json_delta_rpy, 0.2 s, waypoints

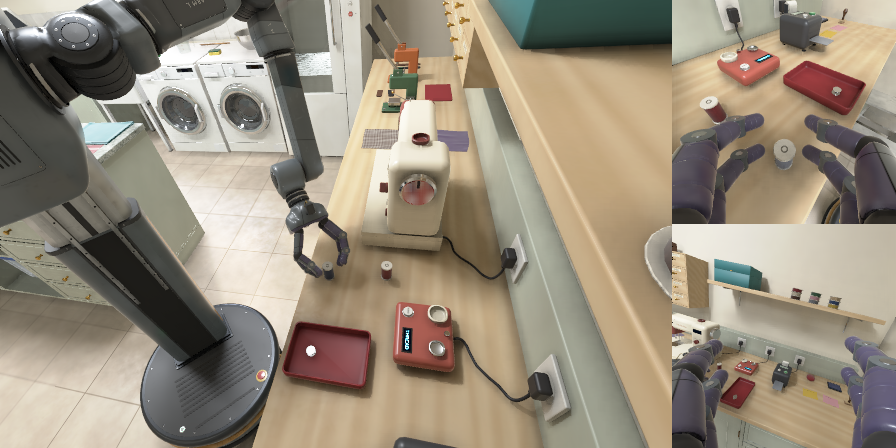R 464 -47 502, 54 84 -7, 83 -51 24, 151, tips 22 -87 176, 22 87 176, -22 87 176, -22 -87 176. L 360 479 61, 81 -9 -57, -11 -99 0, 50, tips 22 34 176, 22 -35 176, -22 -35 176, -22 35 176. Camera 809 275 695, -62 34 -71, 55 83 -10

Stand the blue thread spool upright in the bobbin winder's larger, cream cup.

{"right": {"position": {"x": -0.1, "y": -0.1, "z": 0.1}}, "left": {"position": {"x": -1.0, "y": -0.2, "z": -0.6}, "grip": 0.27, "thumb": {"thumb_x": 0.0, "thumb_y": -8.0, "thumb_z": 0.0}, "index": {"index_x": 0.0, "index_y": 8.0, "index_z": 0.0}, "middle": {"middle_x": 0.0, "middle_y": 8.0, "middle_z": 0.0}, "ring": {"ring_x": 0.0, "ring_y": -8.0, "ring_z": 0.0}}}
